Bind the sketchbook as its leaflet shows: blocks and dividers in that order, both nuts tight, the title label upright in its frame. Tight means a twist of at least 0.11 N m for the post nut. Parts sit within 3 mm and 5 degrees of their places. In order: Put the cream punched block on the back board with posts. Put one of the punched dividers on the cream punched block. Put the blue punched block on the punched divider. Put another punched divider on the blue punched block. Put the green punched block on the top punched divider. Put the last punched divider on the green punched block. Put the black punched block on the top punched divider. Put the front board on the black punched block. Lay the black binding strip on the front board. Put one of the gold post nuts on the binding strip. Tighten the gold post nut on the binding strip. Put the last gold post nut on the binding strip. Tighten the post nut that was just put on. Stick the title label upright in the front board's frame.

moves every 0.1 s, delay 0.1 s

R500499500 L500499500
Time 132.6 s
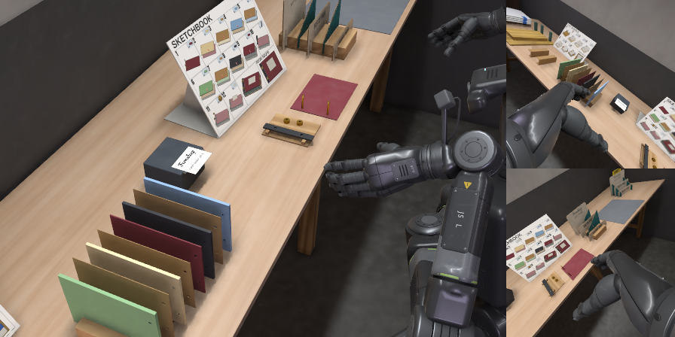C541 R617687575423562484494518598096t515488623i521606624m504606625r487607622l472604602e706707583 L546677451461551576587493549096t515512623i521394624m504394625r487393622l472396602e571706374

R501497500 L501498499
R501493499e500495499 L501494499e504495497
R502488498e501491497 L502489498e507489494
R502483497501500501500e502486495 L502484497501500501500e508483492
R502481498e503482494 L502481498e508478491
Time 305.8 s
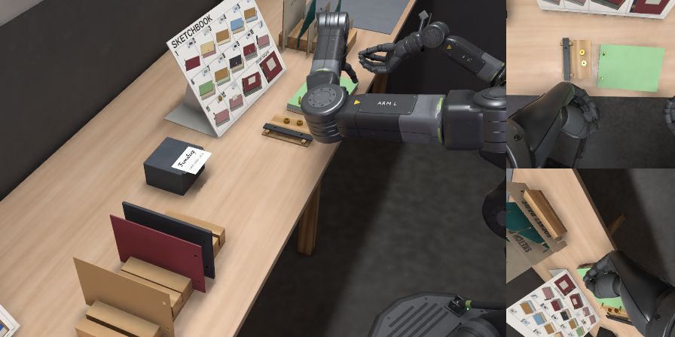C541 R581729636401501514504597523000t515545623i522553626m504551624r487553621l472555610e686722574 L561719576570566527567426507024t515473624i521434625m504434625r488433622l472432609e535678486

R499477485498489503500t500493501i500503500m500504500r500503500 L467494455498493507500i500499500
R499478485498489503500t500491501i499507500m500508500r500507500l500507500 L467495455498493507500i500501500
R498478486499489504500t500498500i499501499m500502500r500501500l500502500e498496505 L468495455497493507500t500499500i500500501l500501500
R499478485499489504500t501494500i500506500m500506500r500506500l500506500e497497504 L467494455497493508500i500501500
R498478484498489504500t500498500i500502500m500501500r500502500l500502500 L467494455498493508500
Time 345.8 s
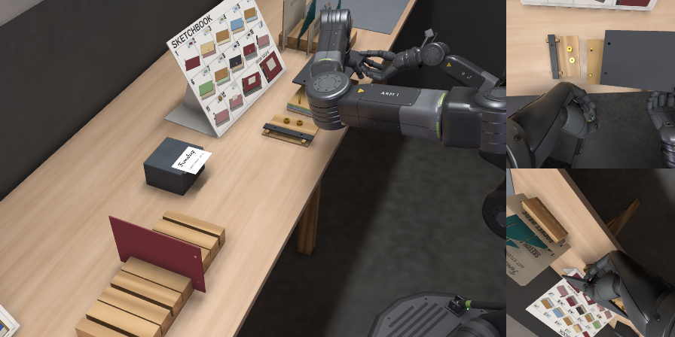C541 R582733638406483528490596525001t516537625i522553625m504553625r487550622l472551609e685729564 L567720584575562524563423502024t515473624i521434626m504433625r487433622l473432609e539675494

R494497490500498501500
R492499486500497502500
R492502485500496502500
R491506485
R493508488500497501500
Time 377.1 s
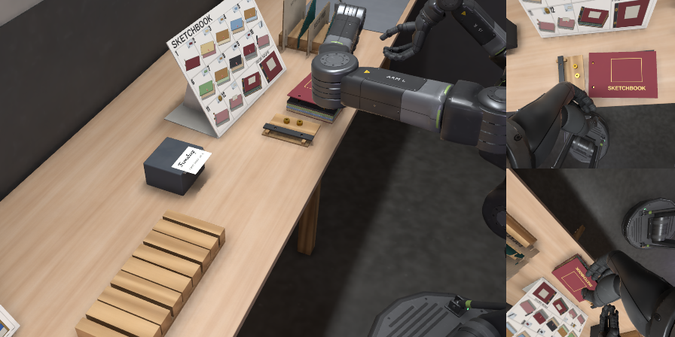C541 R594711620409537520537593493024t515527624i521566626m504567625r488567622l473569609e685712584 L563722587554582518583445498012t515465623i521440625m504436625r488438622l472436609e540665499

L493504503498504519500t500499501i500502500m500504500r500503500l500503500
L493504504499504519500m500503501
L493505503499504519500t500496500i500503500m500505500r500503500l500504500
L493505503499504519500i500501500m500501500
L493505503499504519500t501489497i500506499m500502499l500502500
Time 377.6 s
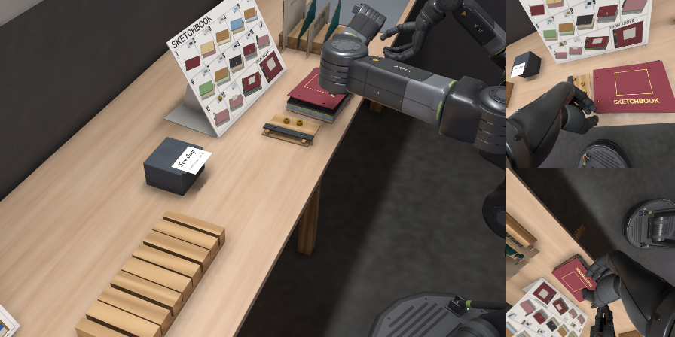C541 R594711620409537520537593493024t515527624i521566626m504567625r488567622l473569609e685712584 L557726589525596512597476493007t515464624i521443625m504441625r488442622l472440609e544661505

L493505503499504519500t500499500i500501500m500502500
L493505503498504519500t500496498i500502499m500502499
L493505503498504519500t499505501i500498500m500501500e514499514
L493506503499504519500e515500515
L493506502499504519500i500499501m500500501e515501514
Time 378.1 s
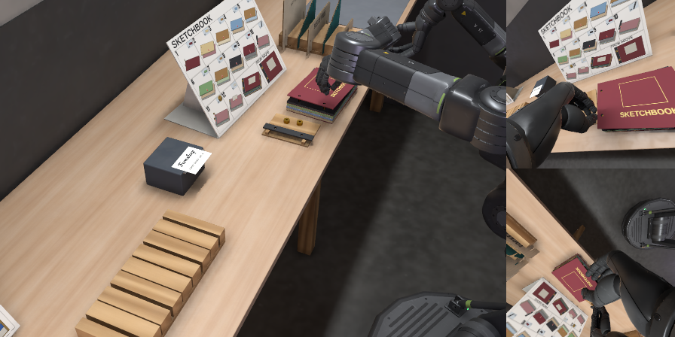C541 R594711620409537520537593493024t515527624i521566626m504567625r488567622l473569609e685713585 L552729591492599509598509485001t515460623i521444625m504443625r488443622l472441609e551660512

L493506502499504518500
L493505502499504517500
L494505501499503514500
L497507500500502508500
L499510499
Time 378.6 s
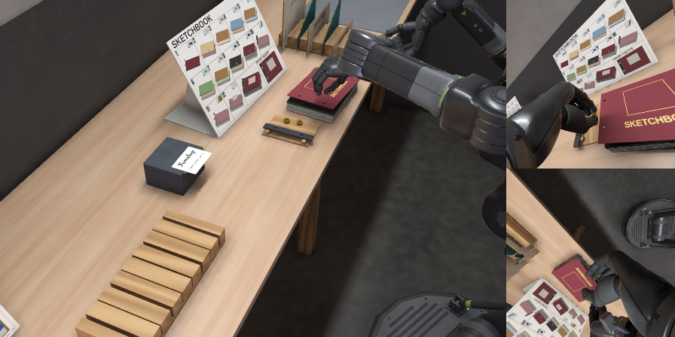C541 R594711620409537520537593493024t515527624i521566626m504567625r488567622l473569609e685713585 L548732593464593509591537479004t515463624i521444625m504443625r488443622l472441609e557662518

L500510499
L500510498
L500510498
L500509499
L500506499e501511499
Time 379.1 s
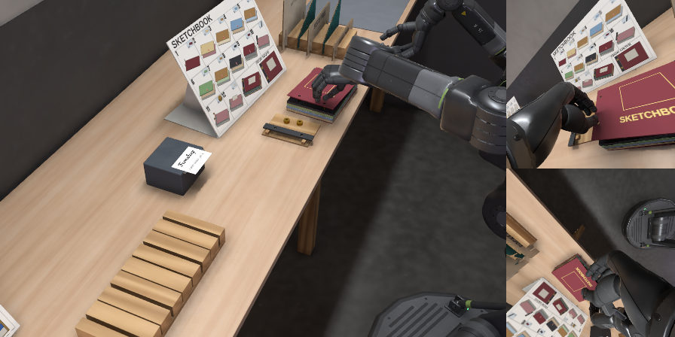C541 R594711620409537520536593493024t515527624i521566626m504567625r488567622l473569609e685713585 L548738593464593509590537478004t515463624i521444625m504443625r488443622l472441609e559666518

L500503498e500511499
L499502498e499507498
hold
L500501499t500500501
L501500499
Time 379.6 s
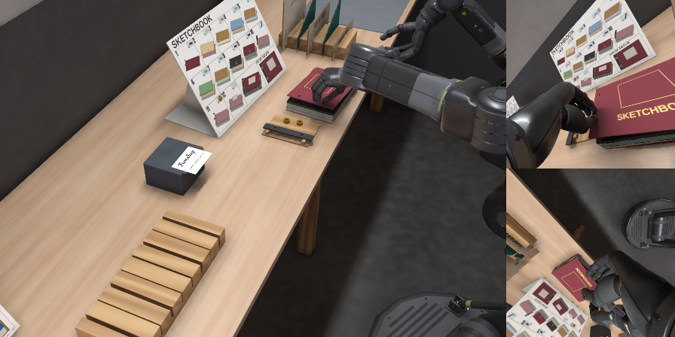C541 R594711620409537520536593493024t515527624i521566626m504567625r488567622l473569609e685713585 L548740593464593509590537479003t515462624i521444625m504443625r488443622l472441609e559670518

Lt500501501
L500500499
Lt500503501
hold
Lt501504501
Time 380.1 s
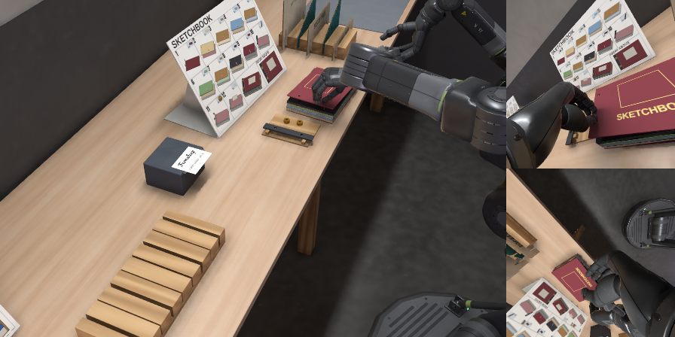C541 R594711620409537520536593493024t515527624i521566626m504567625r488567622l473569609e685713585 L548740593464593509590537479002t515461624i521444625m504443625r488443622l472441609e559670518

hold
L501501499
L501501500t501504501
L501500500t500502500
L501494499t500501500
L501487499
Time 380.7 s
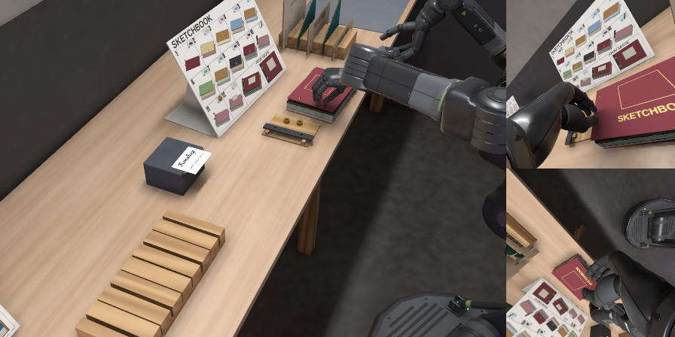C541 R594711620409537520536593493024t515527624i521566626m504567625r488567622l473569609e685713585 L548740593464593509590537478005t515464625i521444625m504443625r488443622l472441609e559670518

L499481499t500499500
L500480498
L501483498500499497500t500500499i500498500m500499500r500499500l500498500
L503488497500498492500t500501500
L504492496501497487500t500502500i500497500m500498500r500498500l500497500
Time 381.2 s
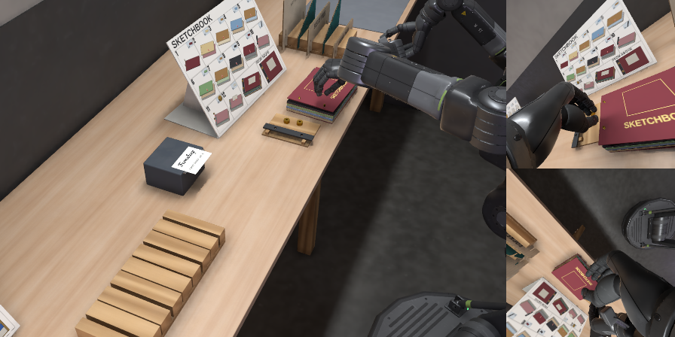C541 R594711620409537520536593493024t515527624i521566626m504567625r488567622l473569609e685713585 L549733593464593509590537479005t515463625i521444625m504443625r488443622l472441609e557666517

L506492494502496483500m500498500
L507492494502496482500t500502500i500498500m500497500r500498500l500498500e487494489
L507491494501496481500t500502500e488494490
L507492494501496481500t500503500i500498500m500497500r500497500l500498500e488497489
L507493494501496481500
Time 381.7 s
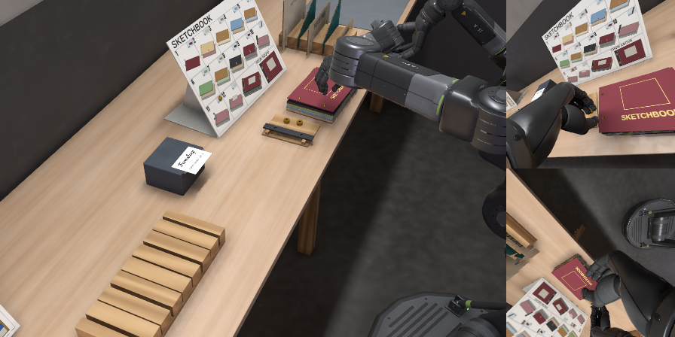C541 R594711620409537520537593493024t515527624i521566626m504567625r488567622l473569609e685713585 L553729591492599510599509486011t515466624i521440625m504440625r488440622l473437609e551663512

L507493494502496481500t500503500i500497500m500498500r500497500l500497500
L507493494502496480500l500498500
L507493494502496481500t500502500i500497500m500498500r500498500l500498500
L507493494501495481500
L508493494501496481500l500499500
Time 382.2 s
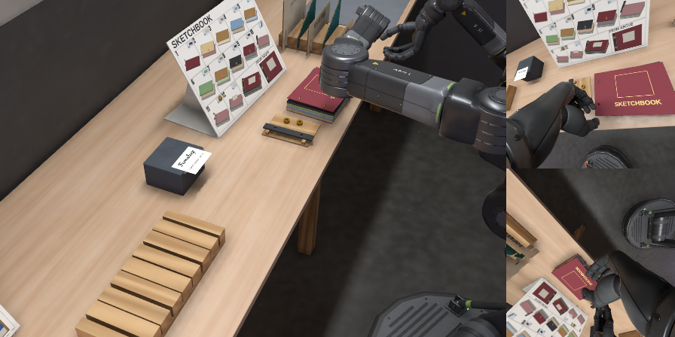C541 R594711620409537520536593493024t515527624i521566626m504567625r488567622l473569609e685713585 L558726589526596513597475493018t515470624i521437625m504437625r488436622l473434609e545664506

L507494494501496481500
L507494494502496481500
L507494494502496481500
L508494494502496481500e494508490
L508494494501496481500e494506488
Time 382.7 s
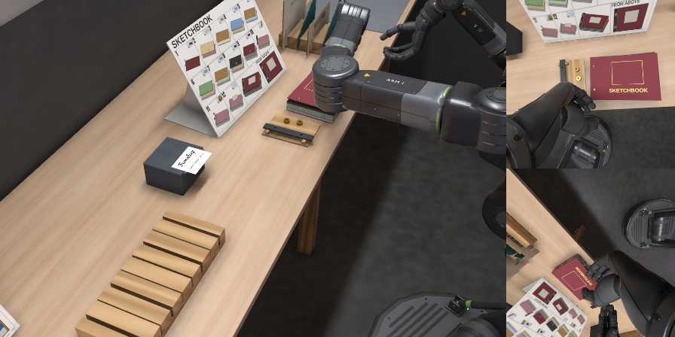C541 R594711620409537520537593493024t515527624i521566626m504567625r488567622l473569609e685713585 L563722587555581518583444499019t515470624i521436625m504436625r488435622l473433609e541668499

L508494494501496483500
L506496495501497486500
L504497497501498490500
L502498498
hold
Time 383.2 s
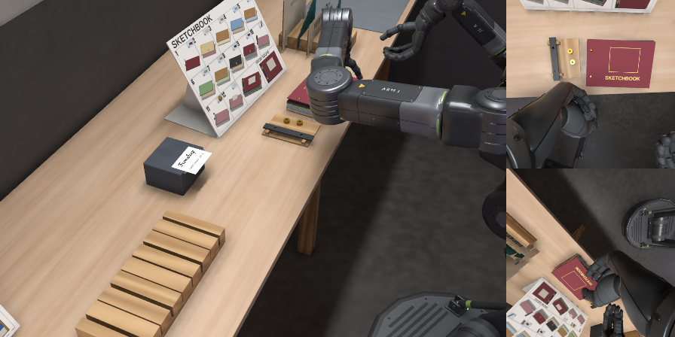C541 R594711620409537520537593493024t515527624i521566626m504567625r488567622l473569609e685713585 L567720585574563524564424502019t515470624i521436625m504436625r488435622l473433609e538672495

L501499499500500500500
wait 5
L500499499
hold
hold
hold
L498500500501502505500t500499500i500501500m500501500r500501500l500501500
L496502502501504510500t500498500i500503500m500502500r500502500l500502500
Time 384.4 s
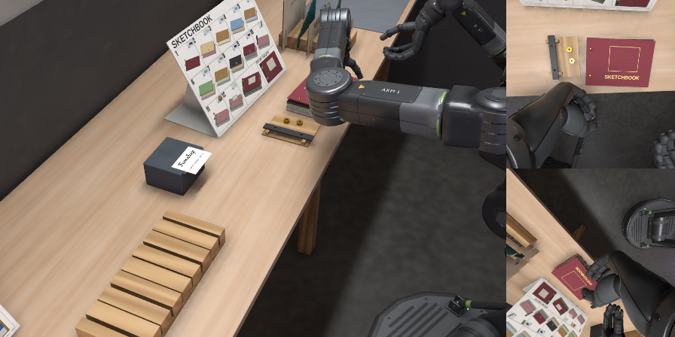C541 R594711620409537520537593493024t515527624i521566626m504567625r488567622l473569609e685713585 L567720585574562524564423502019t515470624i521436625m504436625r488435622l473433609e538672495

L496503504501505514500t501495499
L495503506501506516500t500498500m500502500r500502500l500502500
L494504506501507517500t500496499i500502499l500502500
L494504506501507517500t501491497i500505498m500503499r500503500l500503500
L494504505501506517500t500499500i500501500m500501500
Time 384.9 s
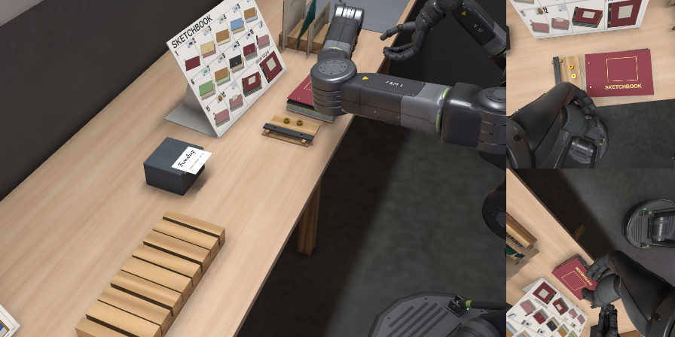C541 R594711620409537520537593493024t515527624i521566626m504567625r488567622l473569609e685713585 L563723588557580518582443493011t515466624i521440625m504439625r488438622l473436609e540669498

L495505505501506517500t500494498i500503499m500502499r500503500l500502500
L495505505501507518500t499505502i500498501m500501500
L495505505501507518500t500501500r500502500l500502500
L495505505501506517500t501493497i500503499m500502499
L495505505501506517500t500499501i500503501m500503501r500501500l500502500
